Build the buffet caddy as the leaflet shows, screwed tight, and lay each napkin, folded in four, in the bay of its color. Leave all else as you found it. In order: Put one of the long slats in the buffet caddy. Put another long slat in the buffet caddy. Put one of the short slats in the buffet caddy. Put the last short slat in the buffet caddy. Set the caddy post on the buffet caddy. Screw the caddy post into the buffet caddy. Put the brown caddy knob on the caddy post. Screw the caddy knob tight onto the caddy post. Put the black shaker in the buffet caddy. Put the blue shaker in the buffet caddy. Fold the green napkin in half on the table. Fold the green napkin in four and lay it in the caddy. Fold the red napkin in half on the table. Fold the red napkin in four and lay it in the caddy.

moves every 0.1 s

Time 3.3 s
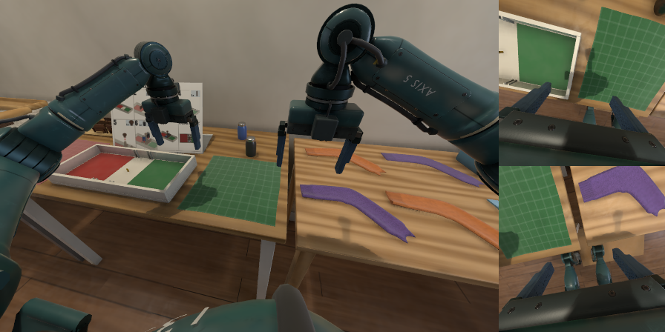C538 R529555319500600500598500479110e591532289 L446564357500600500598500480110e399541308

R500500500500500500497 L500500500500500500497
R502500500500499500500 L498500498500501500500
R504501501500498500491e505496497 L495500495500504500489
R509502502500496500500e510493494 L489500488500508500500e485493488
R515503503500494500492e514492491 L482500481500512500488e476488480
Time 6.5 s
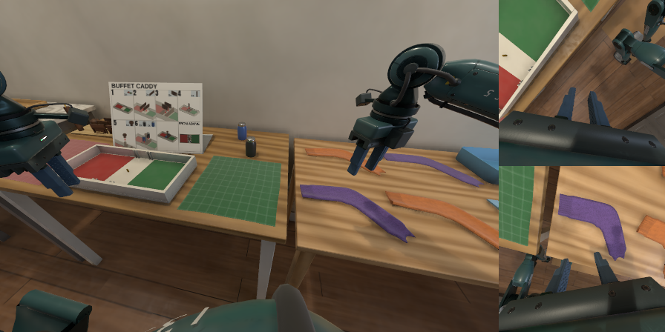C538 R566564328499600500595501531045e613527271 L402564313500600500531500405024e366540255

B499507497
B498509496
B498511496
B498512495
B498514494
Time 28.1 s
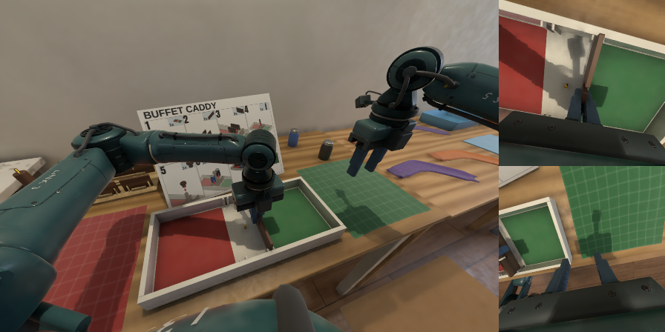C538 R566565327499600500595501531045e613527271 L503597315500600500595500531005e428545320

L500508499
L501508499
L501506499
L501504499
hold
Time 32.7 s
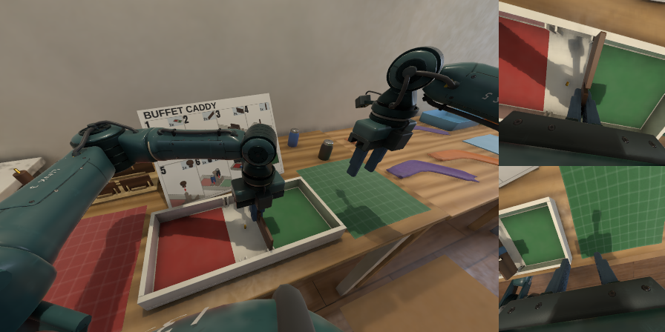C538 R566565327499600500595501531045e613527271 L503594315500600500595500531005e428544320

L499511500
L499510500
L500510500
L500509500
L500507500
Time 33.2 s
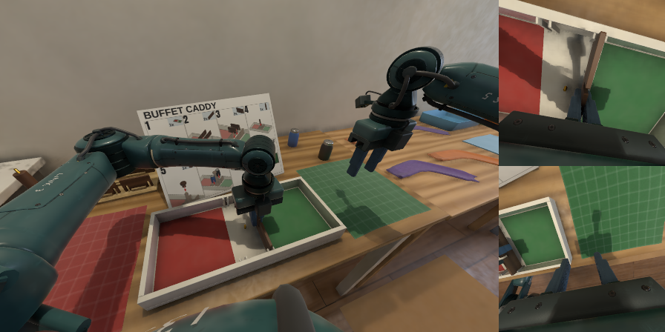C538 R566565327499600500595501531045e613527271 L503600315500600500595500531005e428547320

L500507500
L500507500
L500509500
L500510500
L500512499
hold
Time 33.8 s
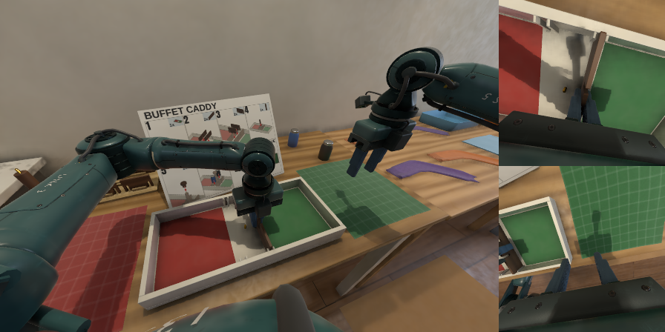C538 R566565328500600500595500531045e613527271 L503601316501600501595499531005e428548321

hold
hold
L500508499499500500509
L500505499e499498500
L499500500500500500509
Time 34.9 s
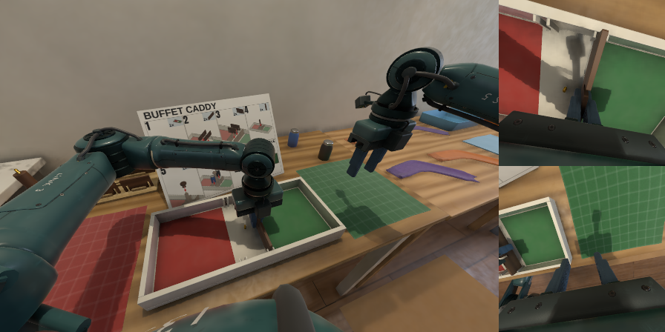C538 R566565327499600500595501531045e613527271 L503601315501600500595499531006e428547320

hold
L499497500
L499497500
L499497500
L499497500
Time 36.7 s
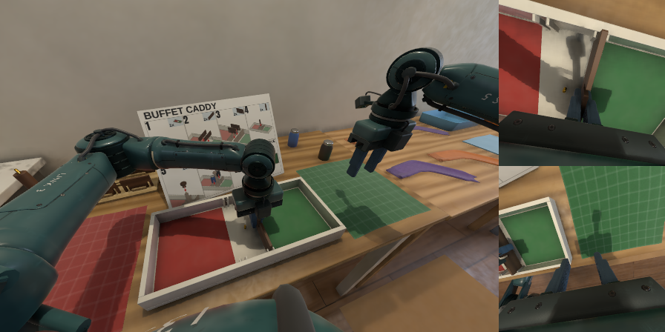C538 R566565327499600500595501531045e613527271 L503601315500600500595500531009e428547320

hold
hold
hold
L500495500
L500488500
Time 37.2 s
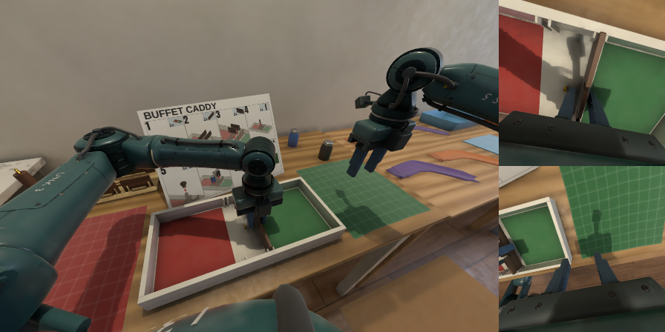C538 R566565327499600500595501531045e613527271 L503599315500600501595500531024e428547320

L500478500
L499470500500501500500
L493468499500505500500
L484470497500508500500
L470474495500511500500
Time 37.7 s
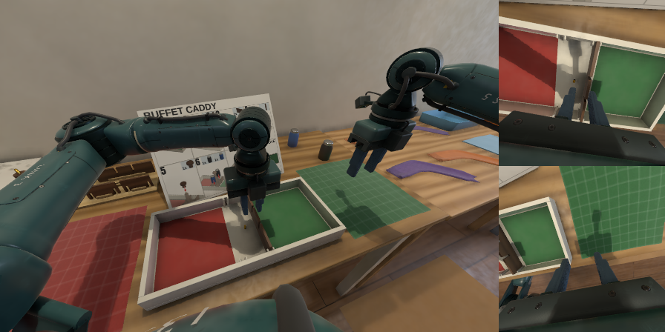C538 R566565327499600500595501531045e613527271 L500586315501600501597499525024e425540320

L458478493499513500500
L454485493499515500500
L455492493500516501500
L455496493500517501500
L454498493500517501500
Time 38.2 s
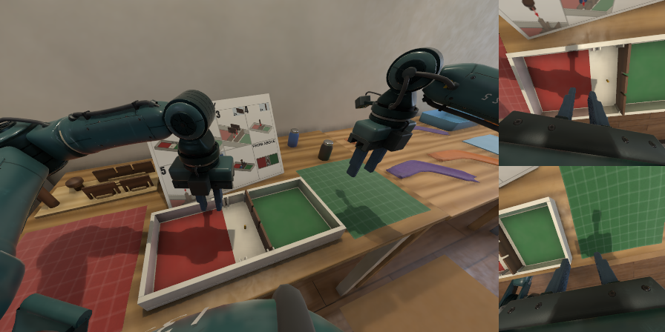C538 R566565327499600500595501531045e613527271 L474578311501600501600499494024e403538311

L453498494500517500500
L452498494499517500500
L451498496499516501500
L451498498500516501500
L453498499500517501500
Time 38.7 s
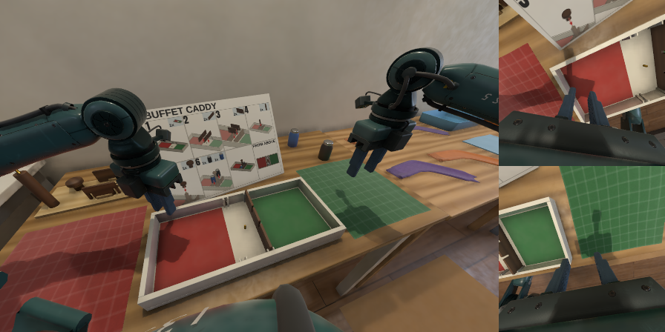C538 R566565327499600500595501531045e613527270 L451577309501600500595499468024e380540290

L456499501500517500500
L458500504500517500500
L460500507500516501500e485504465
L460501512500516501500
L459501517500516501500
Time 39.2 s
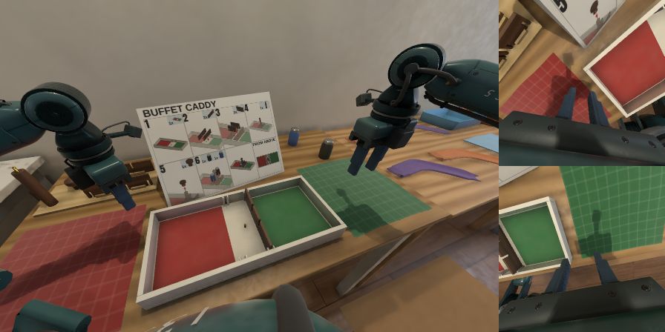C538 R566564327499600500595501531045e613527271 L426575313501600500579499438024e369540270

L458501522500515500500
L458501525500515500500
L460501529500515501500
L462501532501515501500
L466503535501516500500
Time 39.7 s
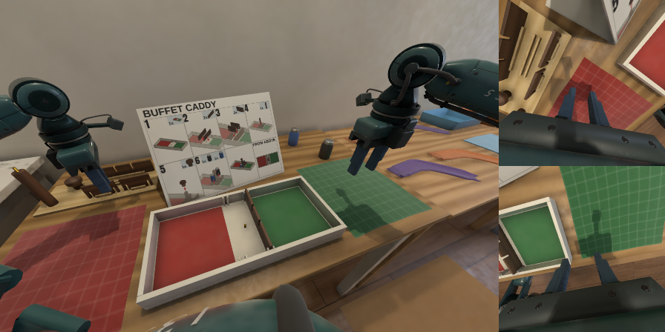C538 R566564327499600500595501531045e613527271 L405576328501600499559499419024e368540265

L470503537501515500500
L475503540501513501500
L479503543501510501500
L481505546500508501500
Re500501500 L482507548500507501500e517500536
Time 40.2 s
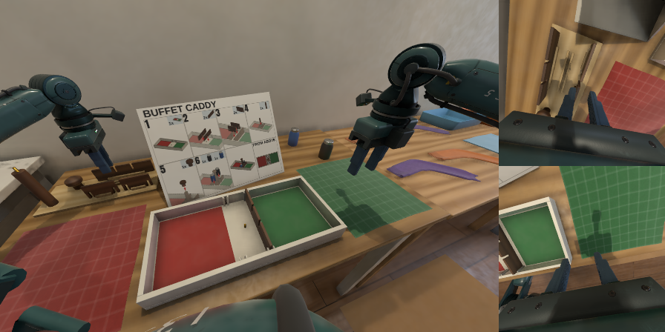C538 R566564327500600500595500531045e613527271 L392578350501600499542498409024e373542278

L483509546501507501500
L485510542502506501500
L490515533501505500500
L494517523
L497515514501502501500
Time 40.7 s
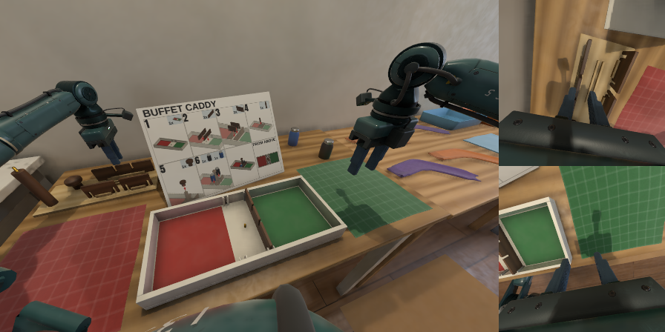C538 R566564327500600500595500531045e613527271 L386585367501600499534499406024e382542292

L499511507
L501506503
hold
hold
hold
L500503500
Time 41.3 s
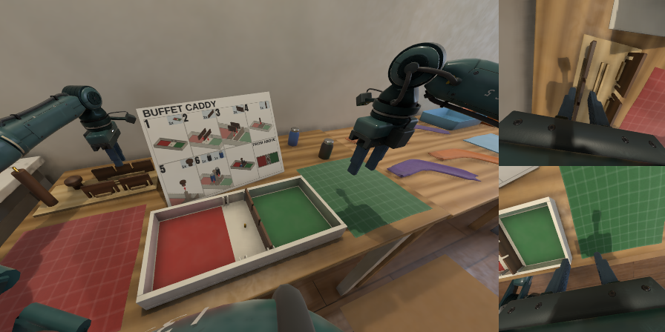C538 R566564327499600500595501531045e613527271 L386587368500600500533500406024e383543294

L500507500
L500512500
L500517500
L500519501
L500519501
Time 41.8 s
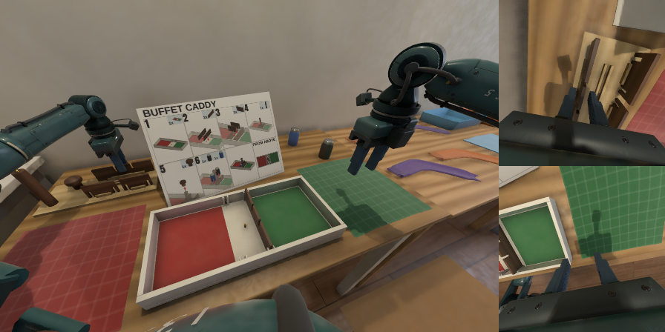C538 R566564327499600500595501531045e613527271 L386594368500600500533500406024e383545293

L501514500
L500509499
hold
L500501500
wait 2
L500500500500500500476
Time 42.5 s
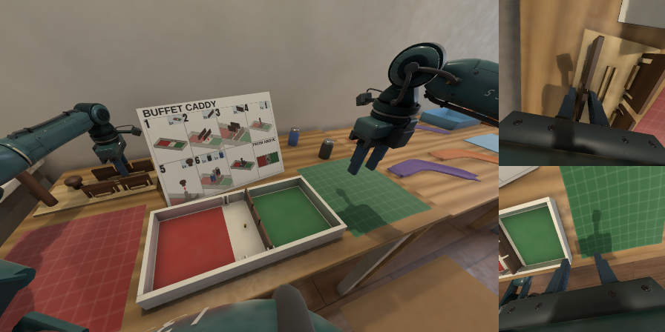C538 R566564327499600500595501531045e613527271 L386599368501600500533500406024e382547293

hold
hold
hold
hold
hold
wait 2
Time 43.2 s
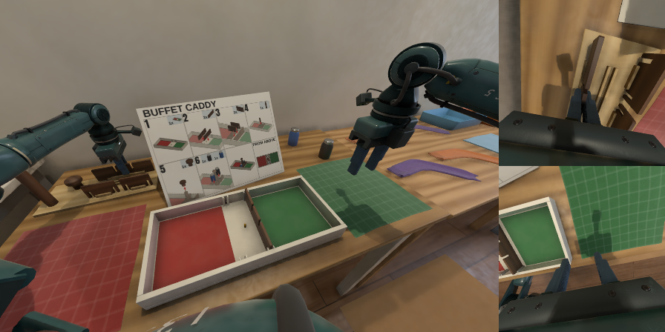C538 R566564327499600500595501531045e613527271 L386599368501600500533500406005e382547293

L500496500
L500491500
L500481500
L500471499
L502461495
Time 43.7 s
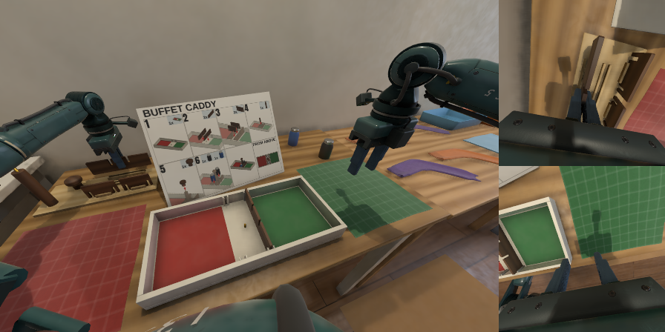C538 R566564327499600500595501531045e613527271 L386589367501600500533500406005e382545293

Re500500500 L503458490500499500500e496485496
L506468482500496500500
L510481473499493500500
L513489462499492500500
L517491454499492499500
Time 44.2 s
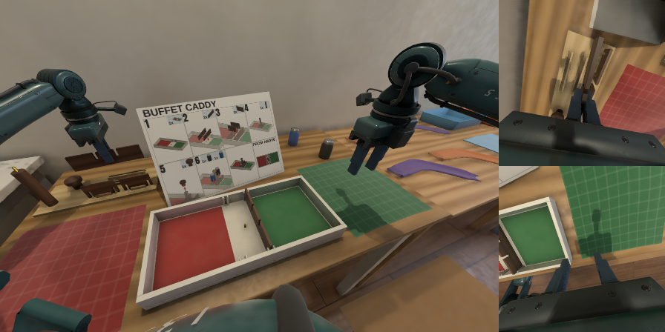C538 R566564327499600500595501531045e613527271 L390576356500600500541500409005e376541284

L519493449500491499500
L520496447499491499500
L520498451499491499500
L520499457499489499500
L522500463499486500500
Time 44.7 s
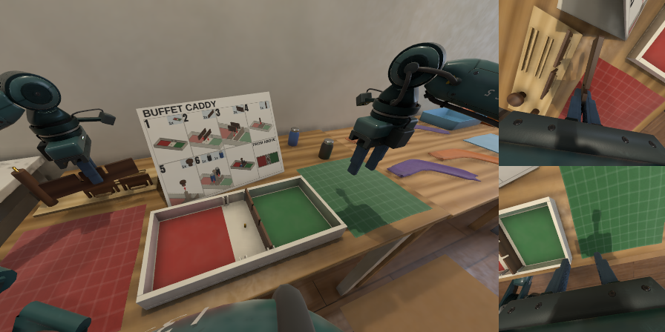C538 R566564327499600500595501531045e613527271 L401574328500600501558500419005e368540265

L526500466499484500500
L531500470499482499500
L536499474499482499500
L540500477499482499500
L543500480500482499500
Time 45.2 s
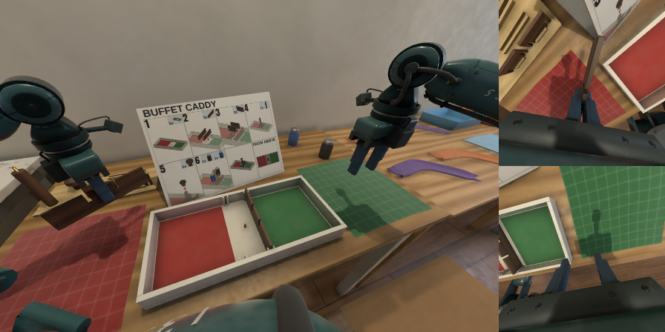C538 R566564327499600500595500531045e613527271 L419574314500600500581500441005e367540262

L544500482500482499500
L544500485499482500500
L543500489499482500500e513499535
L543500492500482499500e516497537
L544500495501482499500e521496540
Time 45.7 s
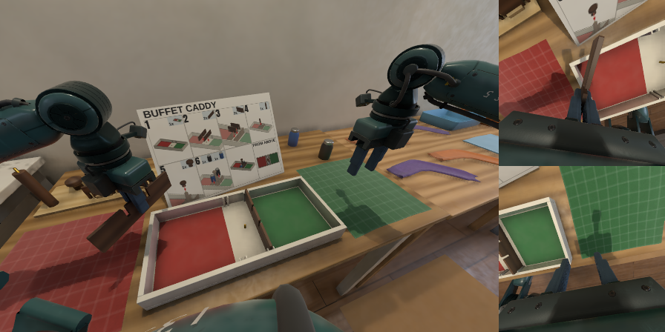C538 R566564328500600500595500531045e613527271 L442574307500600501596500471005e373540279

L545501497501482499500
L548501500501482499500
L552503501501482499500
L552504503501482500500
L550504505501481500500
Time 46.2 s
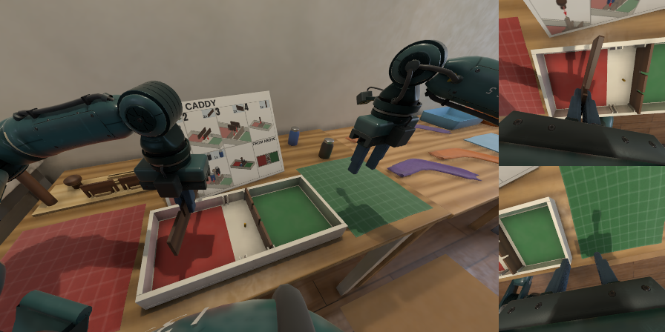C538 R566563327500600500595500531045e612526271 L468574307499600502600501504005e393536303

L546504505501481499500
L540505506502483499500
L531507506502485499500
L522510505501488499500
L515516504
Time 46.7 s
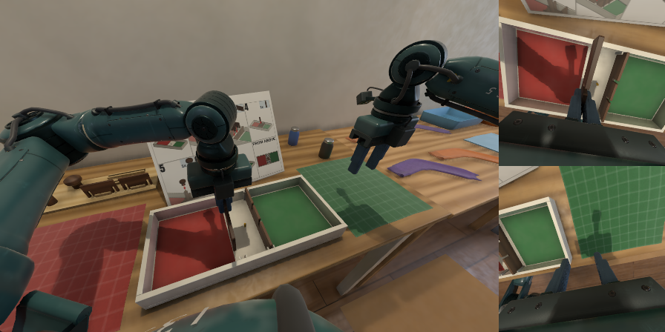C538 R566563327500600500595500531045e612526271 L485579310499600504595500530005e411536315

L511520504500498500500
L506517502
L503511501
hold
hold
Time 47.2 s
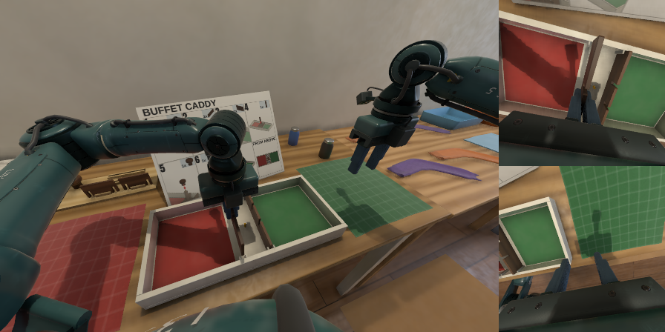C538 R566563327499600500595500531045e612527271 L488585311499600504595500531005e414539316

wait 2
L500501500
L500502501
L500504501
L500506501
L500506500
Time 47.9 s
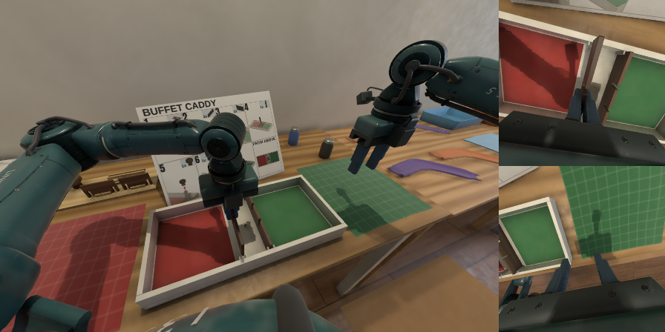C538 R566563327499600500595501531045e612527271 L488587311499600504595500531005e414540316

L500504500
L500502499
L500501498
L501501498
L501501498
